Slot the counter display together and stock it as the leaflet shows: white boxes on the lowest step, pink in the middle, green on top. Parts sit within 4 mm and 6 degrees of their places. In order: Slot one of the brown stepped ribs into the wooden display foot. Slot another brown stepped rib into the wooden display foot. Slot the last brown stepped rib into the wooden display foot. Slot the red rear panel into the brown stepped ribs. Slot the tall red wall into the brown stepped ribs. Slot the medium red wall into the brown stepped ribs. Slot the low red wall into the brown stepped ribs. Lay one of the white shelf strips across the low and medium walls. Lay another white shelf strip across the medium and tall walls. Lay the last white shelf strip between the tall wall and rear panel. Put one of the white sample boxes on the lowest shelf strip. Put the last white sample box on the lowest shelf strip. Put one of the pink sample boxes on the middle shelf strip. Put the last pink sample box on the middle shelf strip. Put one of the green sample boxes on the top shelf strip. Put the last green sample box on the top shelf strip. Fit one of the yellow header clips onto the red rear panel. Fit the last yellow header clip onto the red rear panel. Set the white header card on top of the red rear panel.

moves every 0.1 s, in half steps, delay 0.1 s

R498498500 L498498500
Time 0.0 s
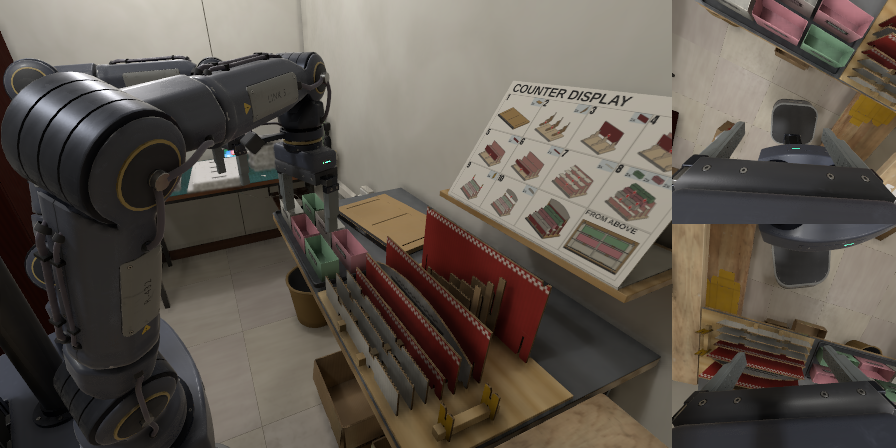C528 R491567387500600500432500573110e459513315 L439569449500600500568500427110e365512425

R498494500 L498494500
R498480500e500482500 L498480500e502482500
R499462498e500464500 L499462498e500464500
R499446498e500452500 L499448498e500452500
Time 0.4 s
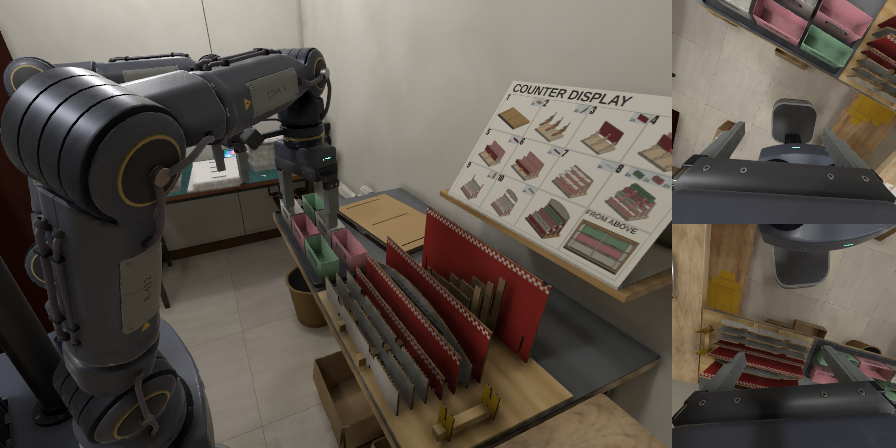C528 R491563387500600500432500573110e459510315 L439564449499600500568500427110e365508425

R497446497e501456502 L497446497e502456500
R498448500e501456502 L498448500e502456500
R498458500e502456500 L498458500e502456500
R498472500e500458500 L498472500e500458500
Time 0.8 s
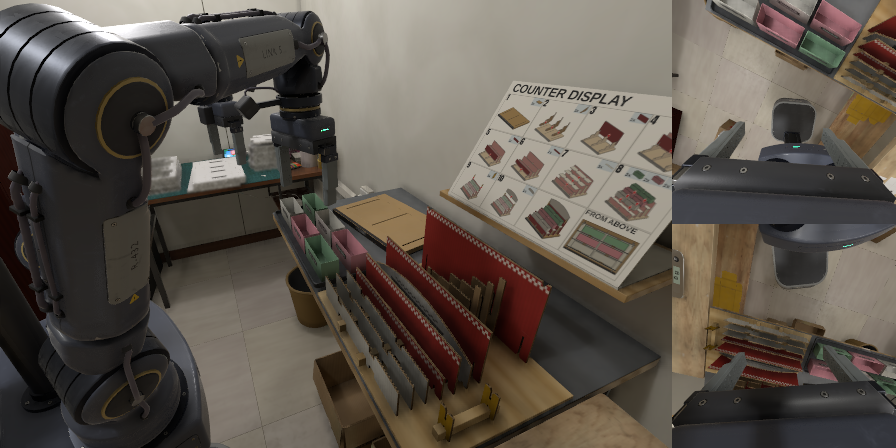C528 R491552387500600500432500573110e460501315 L439554449499600500568501427110e365499425

hold
R499496498
R499498498
hold
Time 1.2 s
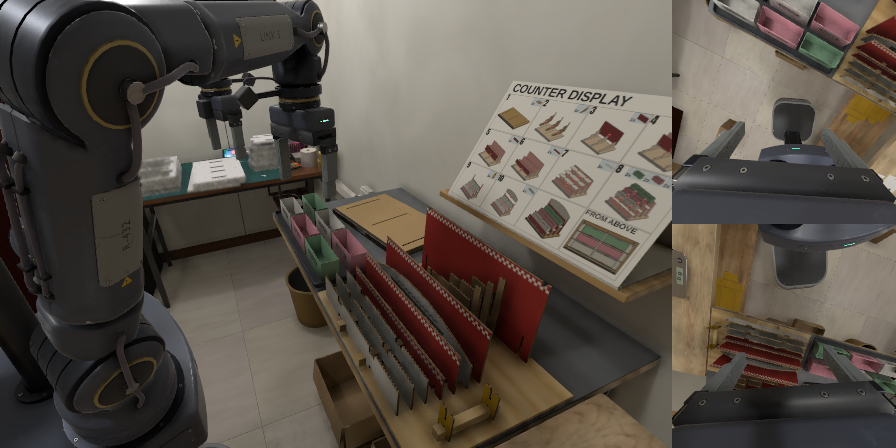C528 R491551387499600500432500573110e459498315 L439553449499600500568501427110e365496425

hold
B500500499
B501502495
B501504489
L498498500 B502507481
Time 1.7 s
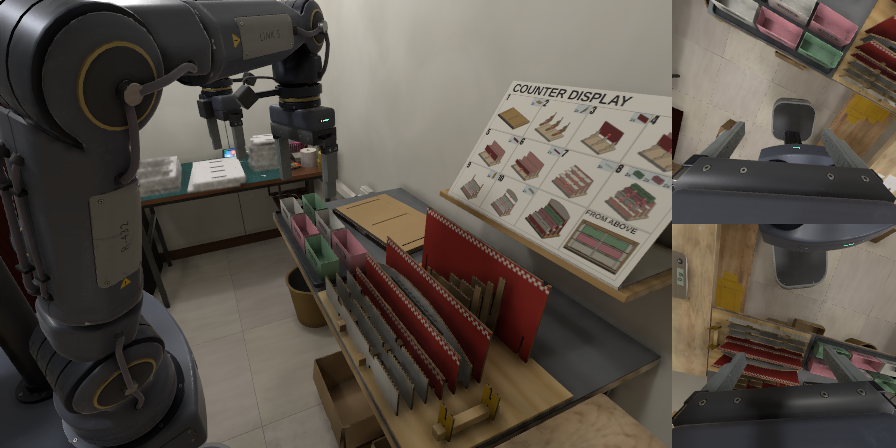C528 R491551386499600500433500574110e459498315 L440553448499600500567501426110e366496426

B503510473
B504513466
B505516459
B506518452
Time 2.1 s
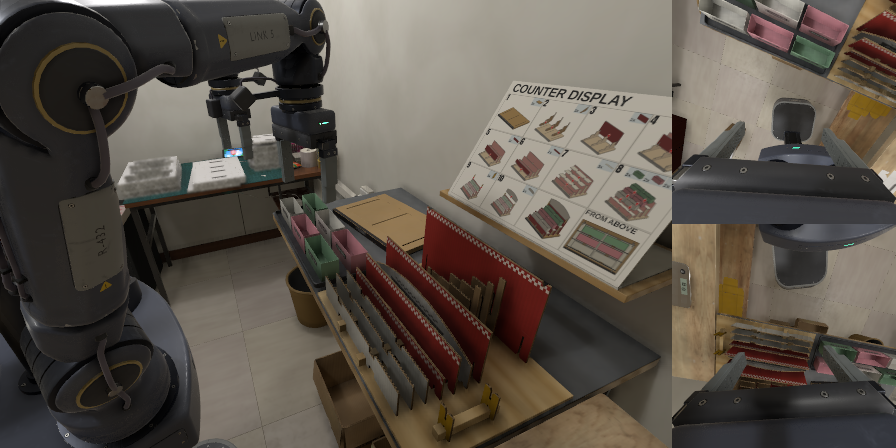C528 R492551381499600500440500580110e453498313 L447553448499600500560501420110e370496432

B507520445
B508522439
B509524434
B509526429
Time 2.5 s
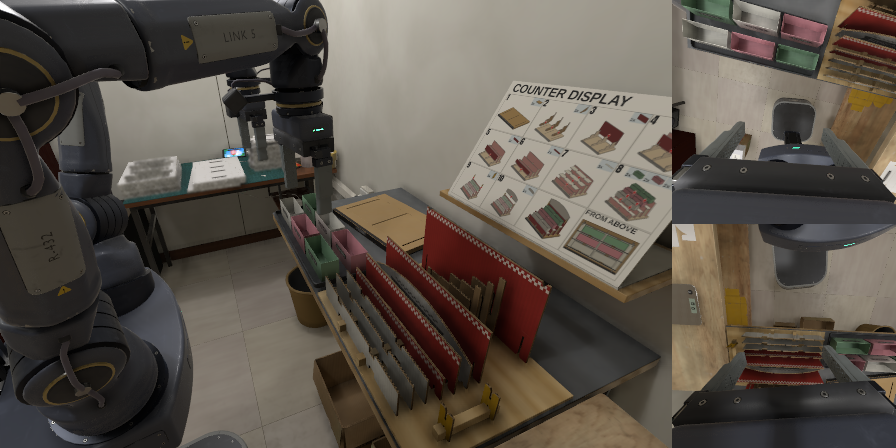C528 R492551371499600500455500589110e442498311 L459553445499600500546501411110e381496442

B510528425
B511529421
B511530417
B511531416
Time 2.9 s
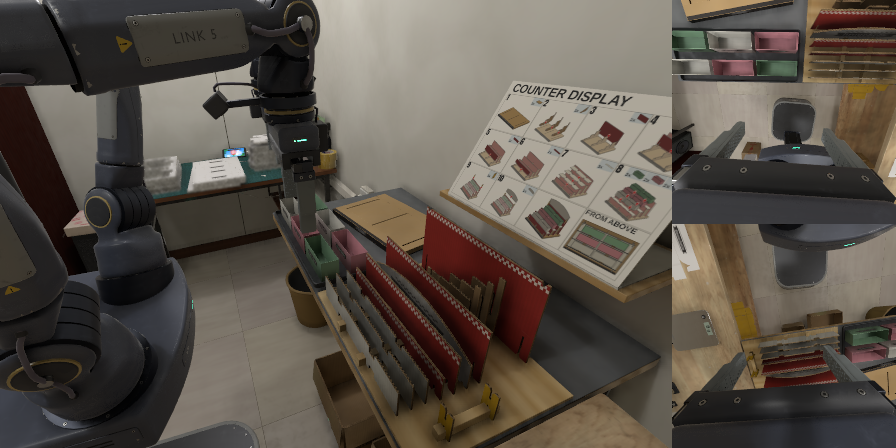C528 R489551359499600500475500597110e427498311 L474553438500600500525501403110e397496452

B512532413
B513533411
B512532412
B512532410
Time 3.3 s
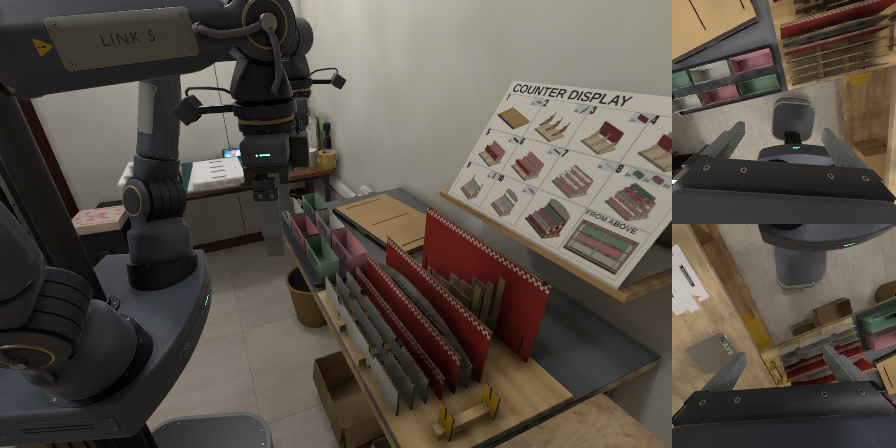C528 R483551346499600500500500600110e412498315 L488553427500600501500501400110e417496460

B512532411
B512532413
B512532414
B511530418
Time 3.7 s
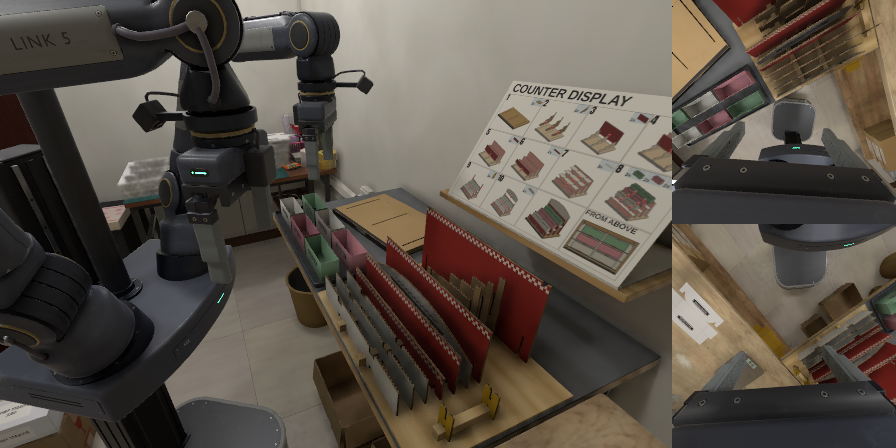C528 R474551335500600500525500597110e397498323 L498553412500600501475501403110e438496461

B511529420
B510527426
B510526429
B509524433
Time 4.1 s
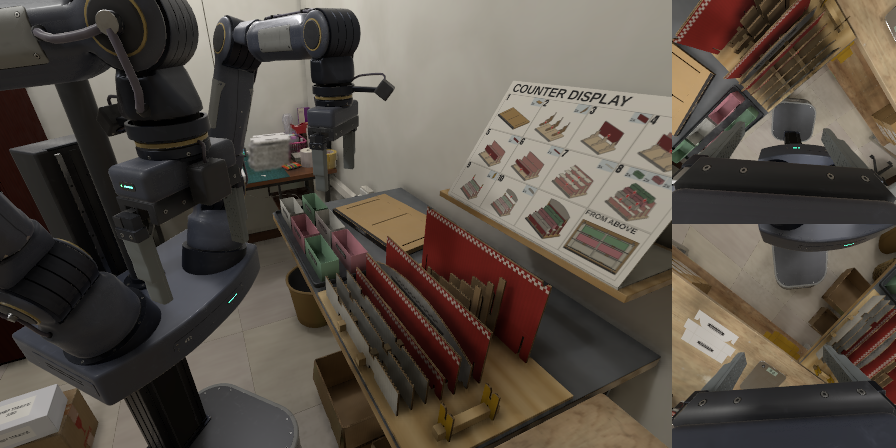C528 R464551327500600500546500589110e386498333 L505553397500600501454501411110e457496459

B508522441
B507521445
B506518452
B505515458
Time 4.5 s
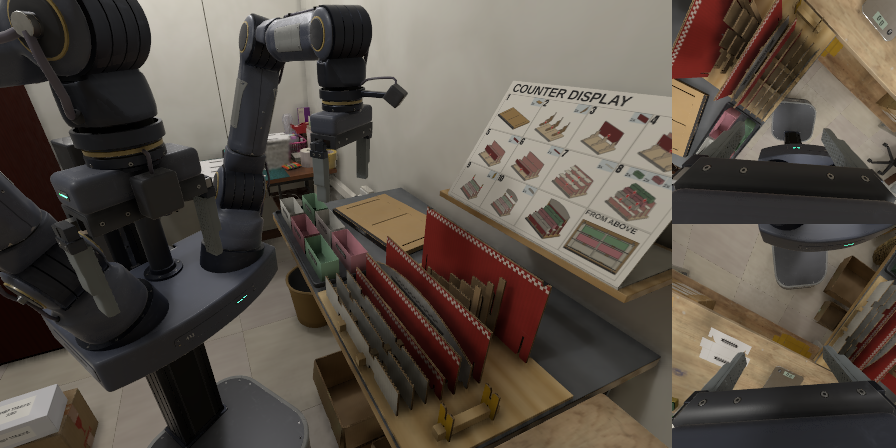C528 R456551324500600500559500580110e380498341 L507553386500600501441501419110e470496454

B504512466
B503510473
B502508480
B501505488
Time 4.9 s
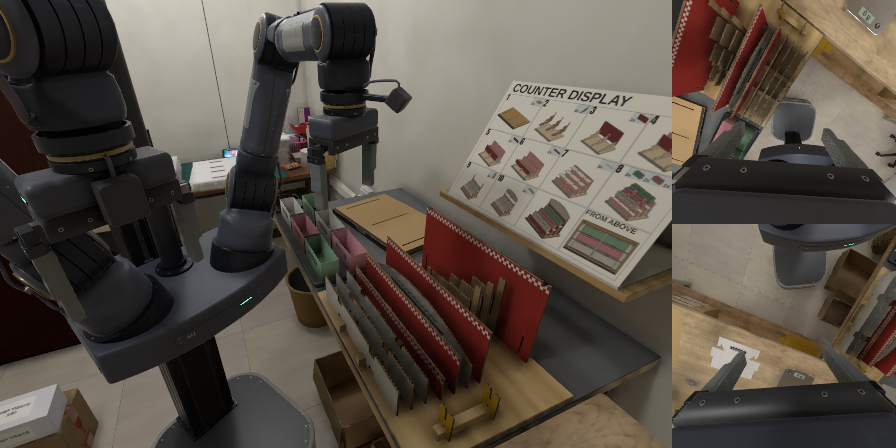C528 R452551322500600500566500575110e377498346 L508553380500600501434501425110e476496451

hold
hold
L500500502500502500479
L515514508498506500500
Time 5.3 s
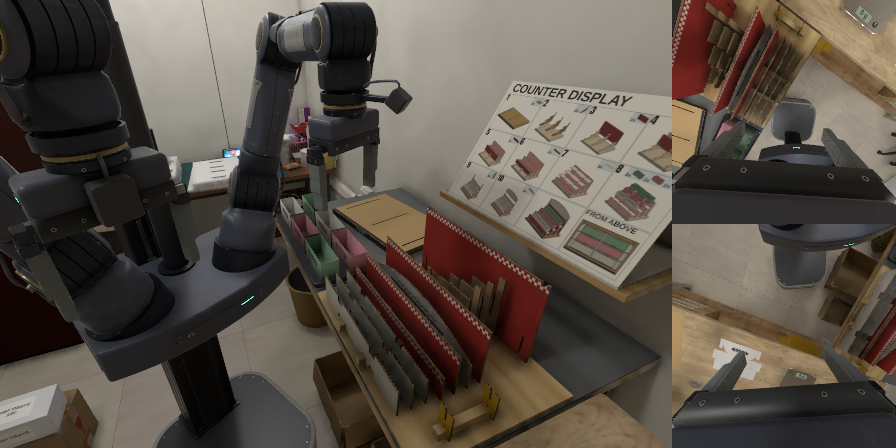C528 R451551322500600500566500575110e377498346 L508553379500600501433501425110e477496451

L535530517499514498460
L557548528499522498460
L572560536500528500460
L579572539501528502460
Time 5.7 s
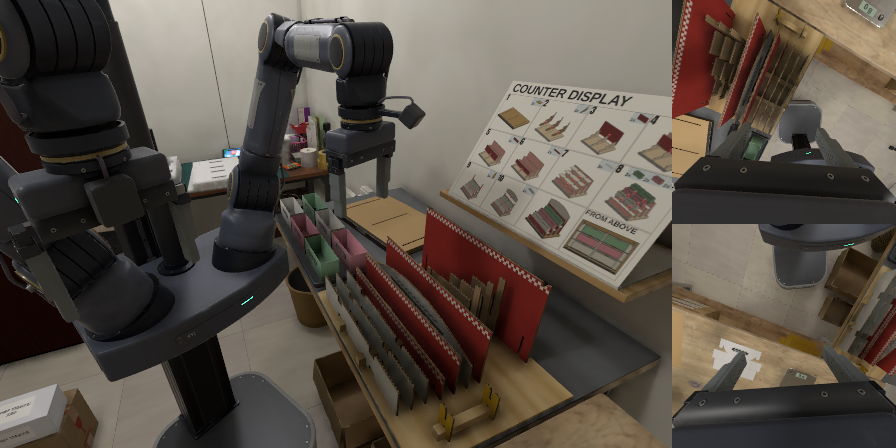C528 R451551322500600500566500575110e377498346 L519562384501600500423501436077e479497452

L576576537502524500460
L576578537500520500460
L578578535500518500466
L578574535500516500500
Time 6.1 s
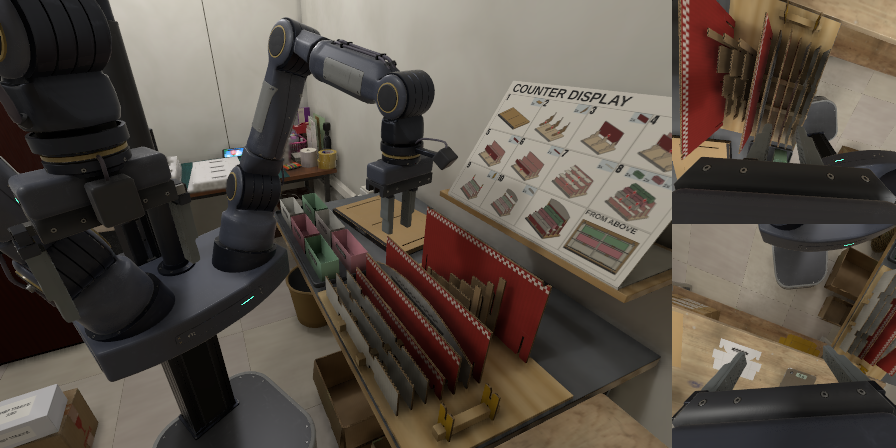C528 R451551322500600500566500575110e377498346 L535578391499600501414500448020e486500449

L578574537500516498500
L578574537499516498500
L574572534499514498500
L563566527500512498500
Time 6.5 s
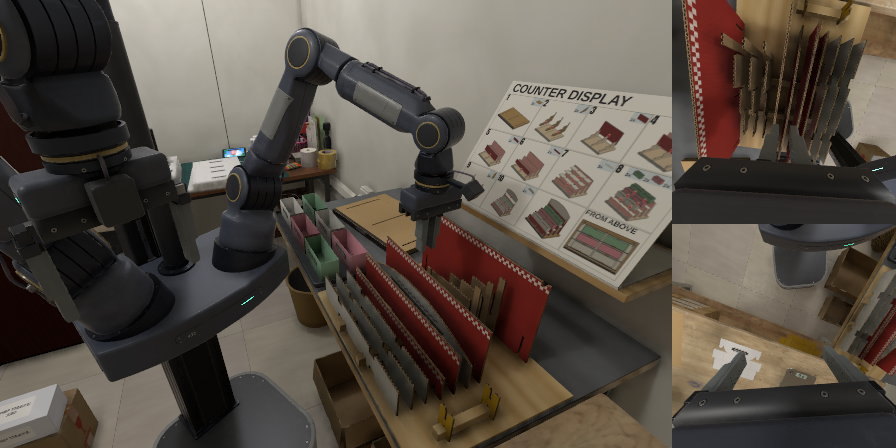C528 R452551322500600500566500575110e377498346 L551594398500600501409500458015e495505445

L550558522500510498500
L526544512
L509534506498502500500
L498516500
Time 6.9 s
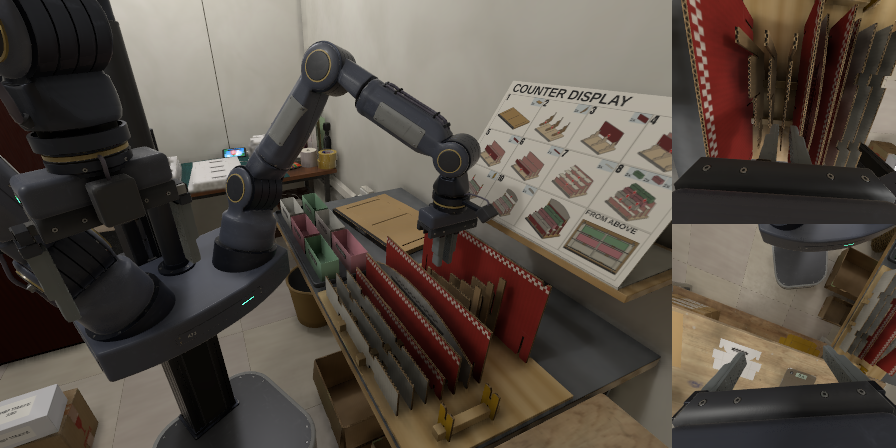C528 R452551322500600500566500575110e377498346 L558604401500600501407500462015e501510442

L498504500
hold
L498498501
L498502501
L498516500
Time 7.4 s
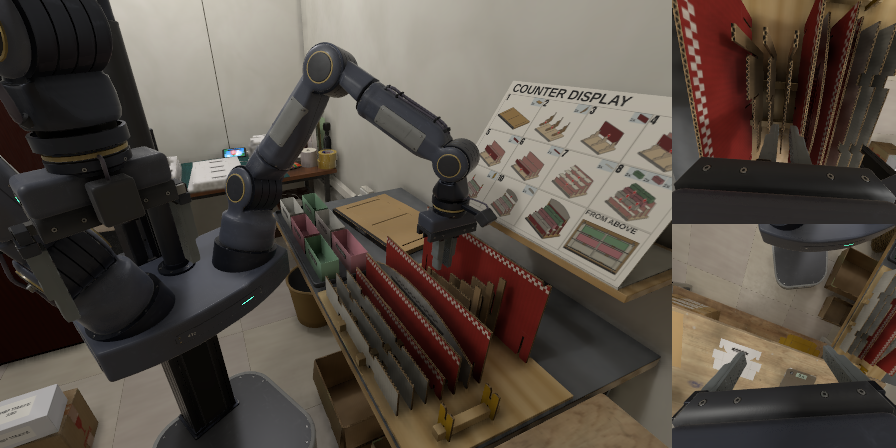C528 R452551322500600500566500575110e377498346 L558605401500600500407500462015e502510442

L499532498500500498500
L499548498
L498556500
L498560501
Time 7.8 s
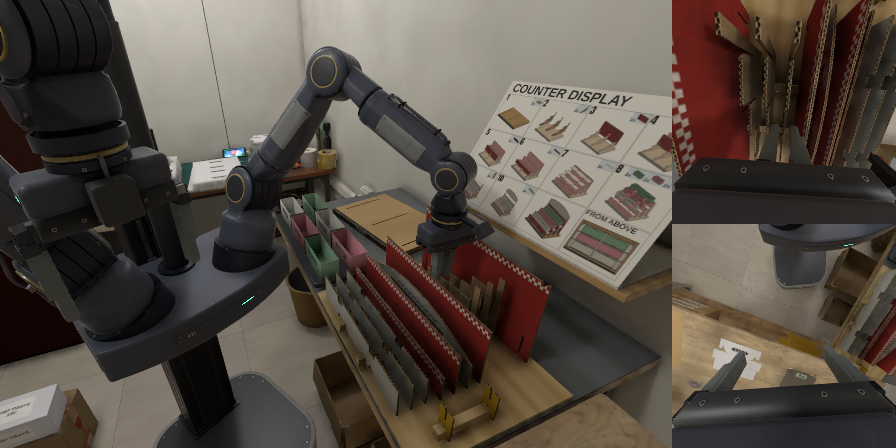C528 R452551322500600500566500575110e377498346 L558614401501600501407501463015e505513440

L497556503
L497546503
L497532503
L498516501
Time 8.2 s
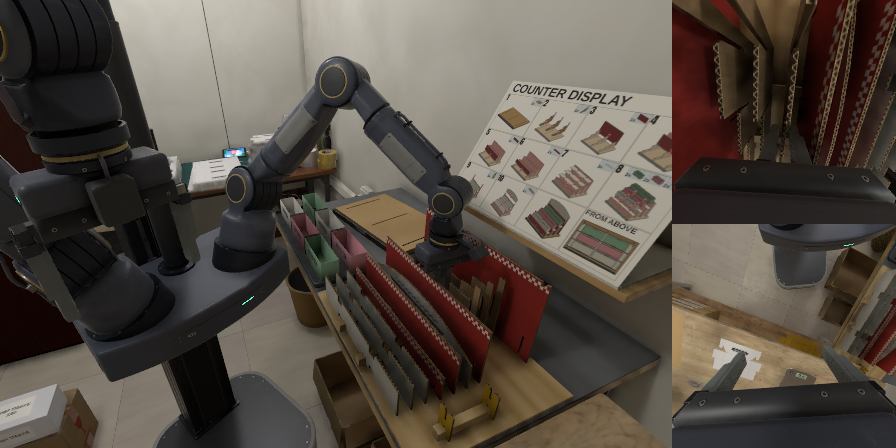C528 R452551322500600500566500575110e377498346 L558624401501600500407501463015e508516437

L498506501
hold
L498498501500500500485
hold
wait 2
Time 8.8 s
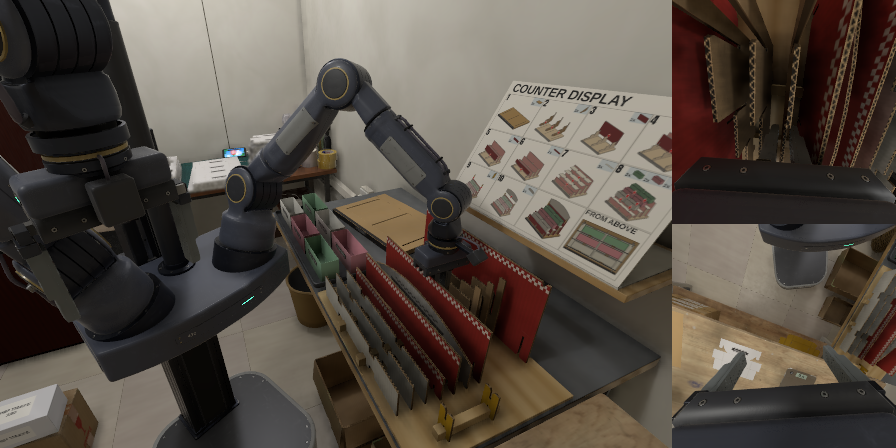C528 R452551322500600500566500575110e377498346 L558625401501600500407501462015e508517437

hold
hold
hold
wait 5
L498474501
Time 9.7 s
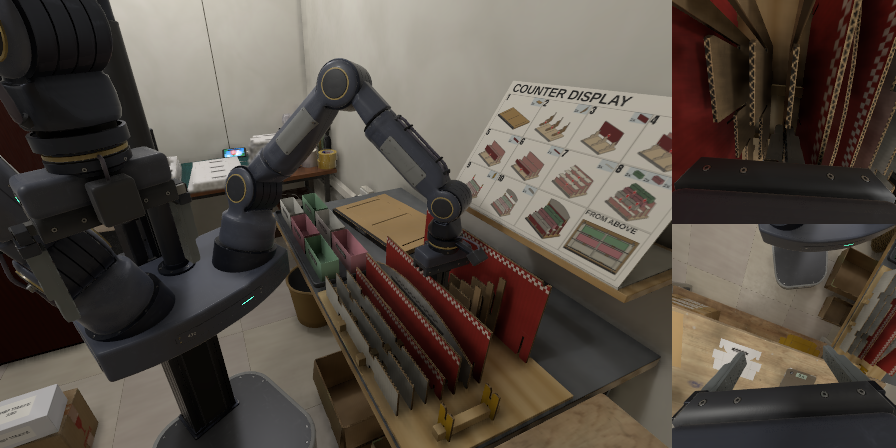C528 R452551322500600500566500575110e377498346 L558625401501600500407501463003e508517437

L497446503
L494420507500500500500
L488410516504500501500
L479412538507500504500
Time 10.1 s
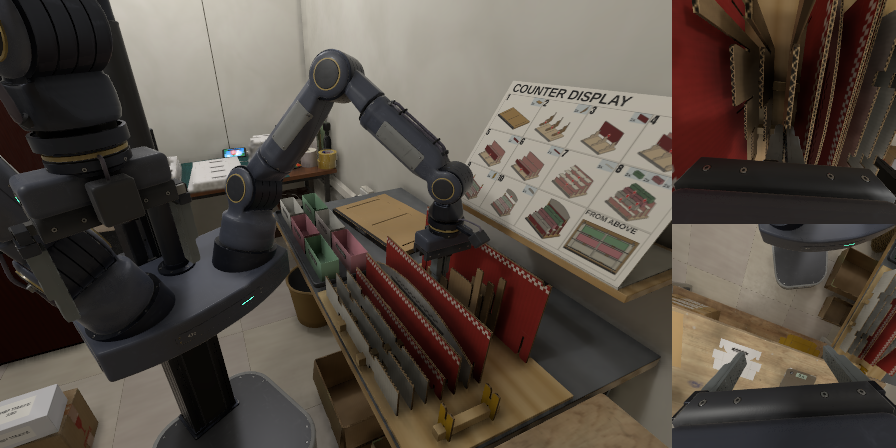C528 R452551322500600500566500575110e377498346 L557611402501600501407501463003e503511441

L471420563513496505500
L460438589517494508500
L450454605519492509500
L450472614519490509500
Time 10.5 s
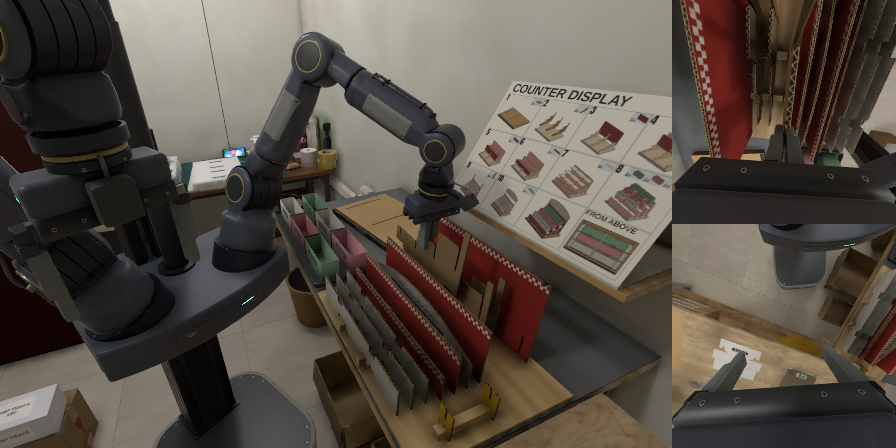C528 R452551322500600500566500575110e377498346 L549598419496599511409501459003e493504451

L454482614519486507500
L457490619519482507500
L459496620517480506500
L465500619515478506500
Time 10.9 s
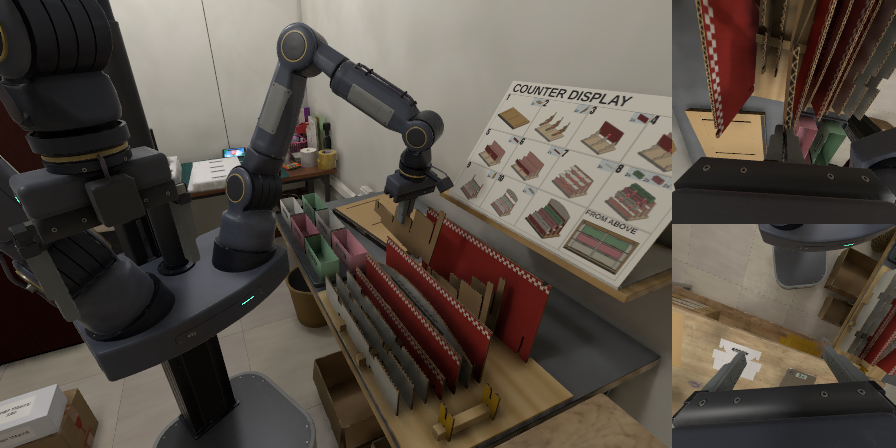C528 R452551322500600500566500575110e377498346 L541595442490597522414503449003e485500460

L473502615513474505500
L481502598510474502500
L485504579506476501500
L491500545
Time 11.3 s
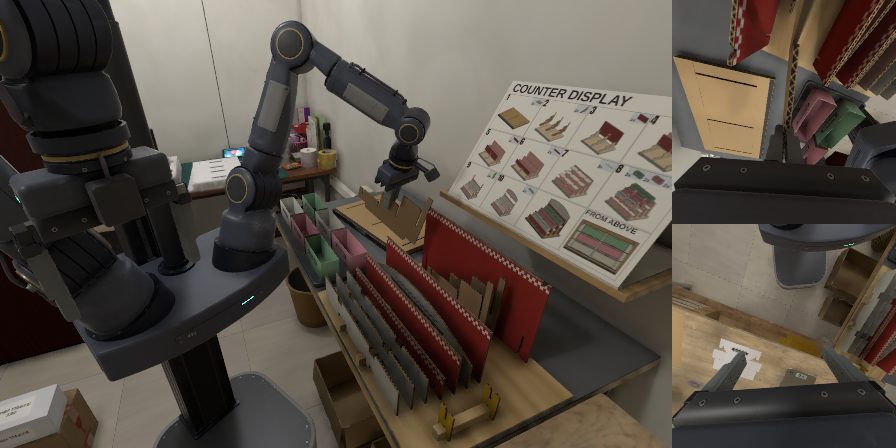C528 R452551322500600500566500575110e377498346 L536596463483595526424504435003e482499465

hold
L500498502500500498500
hold
hold
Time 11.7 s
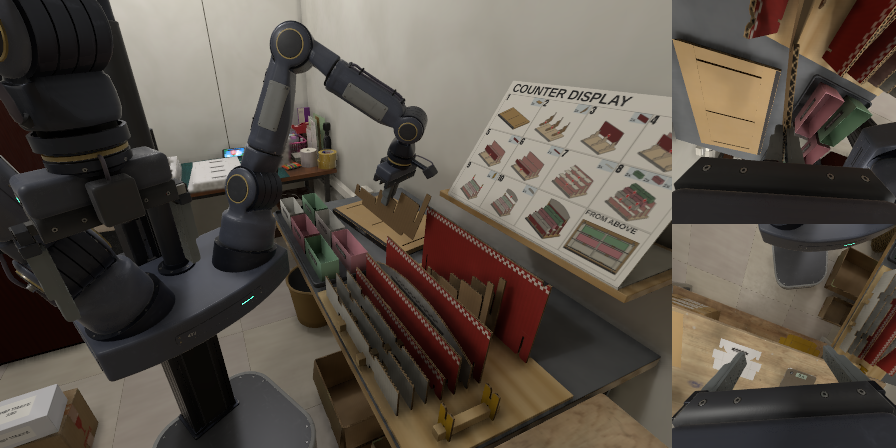C528 R452551322500600500566500575110e377498346 L536596465483595526425505434003e481499465

L494502523500490500500
L492506552502480499500
L492508576501472496500
L493506589501466494500
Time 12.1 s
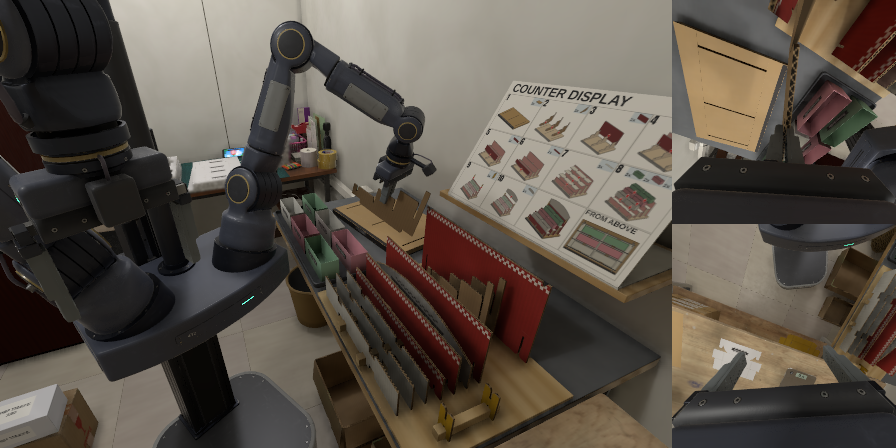C528 R452551322500600500566500575110e377498346 L535597474481595525434506425003e481499466

L497502592502462492500
L498502584502464492500
L501504582502462490500
L499506580502462490500
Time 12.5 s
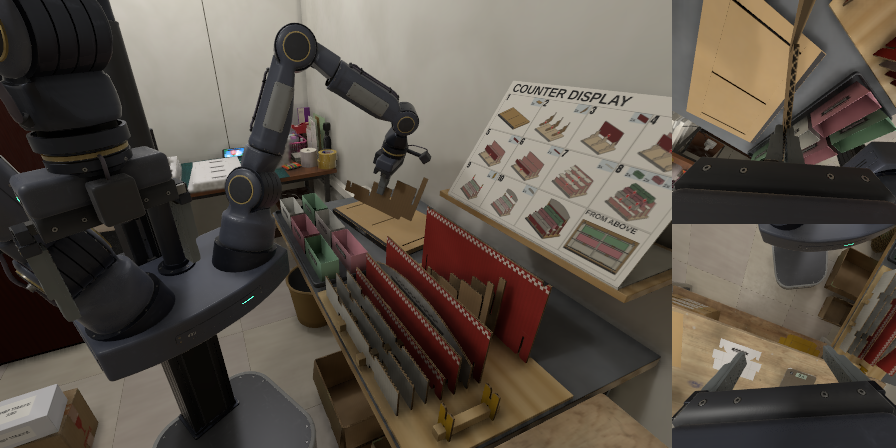C528 R452551322500600500566500575110e377498346 L535599492480596520456510411003e482500468

L497504580502462490500
L497502580502464490500
L495502581503464488500
L493502581503464488500
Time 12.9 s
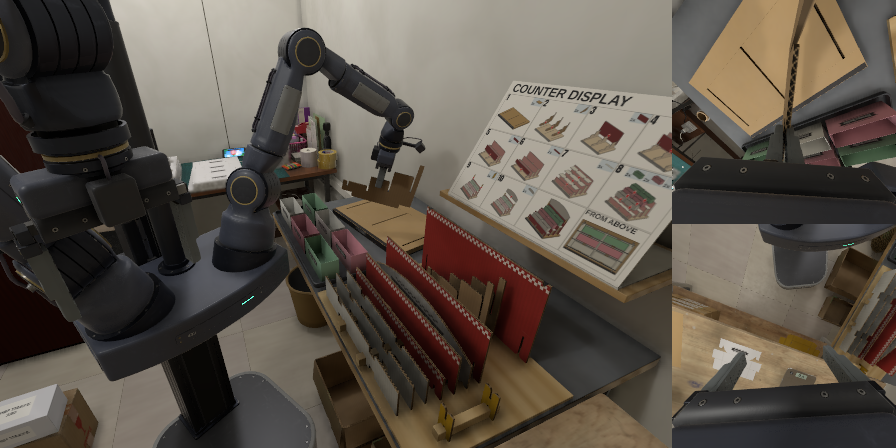C528 R452551322500600500566500575110e377498346 L535600508482597517482513402003e486502469

L491504582505462489500
L489504582505464489500
L486504583507464489500
L484506585507464489500
